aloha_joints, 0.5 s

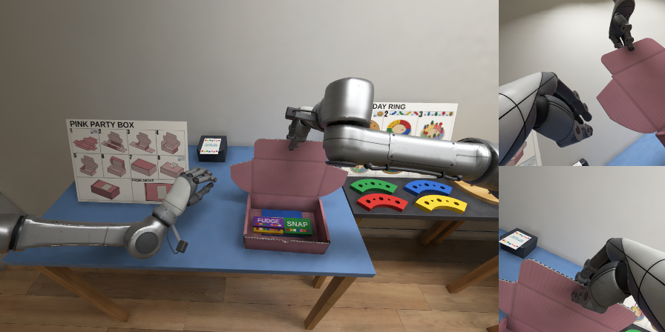R joints 66 57 -57 133 42 -86 93, 619 -118 1086, 15 20 -97, 99 -7 14, 0, tips 17 41 134, 24 56 135, 6 56 135, -12 55 132. L joints 51 63 -93 110 -78 -57 145, 591 121 960, 76 -48 -44, -37 23 -90, 4, tips 17 -40 134, 25 -61 136, 7 -61 136, -11 -61 132. Torso joints 721. Base. Head 0 41. Camera 140 1 1427, 75 0 -66, 0 -100 0
[0.894, 1.101, -1.626, 1.911, -1.364, -0.991, 2.537, 0.04, 0.017, -0.040, 0.134, 0.025, -0.061, 0.136, 0.007, -0.061, 0.136, -0.011, -0.061, 0.132, 1.147, 0.996, -1.000, 2.313, 0.740, -1.505, 1.620, 0.00, 0.017, 0.041, 0.134, 0.024, 0.056, 0.135, 0.006, 0.056, 0.135, -0.012, 0.055, 0.132, 0.721, 0.000, 0.000, 0.000, 0.001, 0.722]

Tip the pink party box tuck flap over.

[0.898, 1.105, -1.624, 1.917, -1.358, -0.988, 2.534, 0.04, 0.017, -0.040, 0.134, 0.025, -0.061, 0.136, 0.007, -0.061, 0.136, -0.011, -0.061, 0.131, 1.059, 0.986, -1.111, 2.432, 0.301, -1.548, 1.701, 0.00, 0.019, 0.058, 0.128, 0.022, 0.046, 0.131, 0.006, 0.052, 0.133, -0.012, 0.051, 0.130, 0.718, 0.000, 0.000, 0.000, 0.002, 0.722]
